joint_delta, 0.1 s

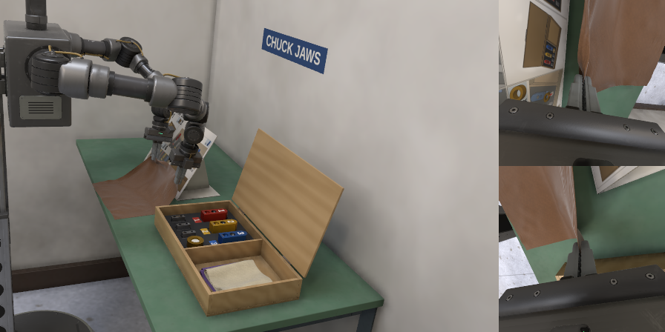R joints 86 15 -114 82 -59 12 -111, 516 -107 128, -17 17 -97, 99 1 -17, 2. L joints 86 25 -118 87 -56 10 -116, 506 182 110, -16 -17 -97, -99 0 16, 3. Torso joints 923. Base. Camera -55 -1774 880, 43 83 -35, 90 -42 12

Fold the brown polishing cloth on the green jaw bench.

R502504502503499502502498 L510500503497492514499503 B500500500
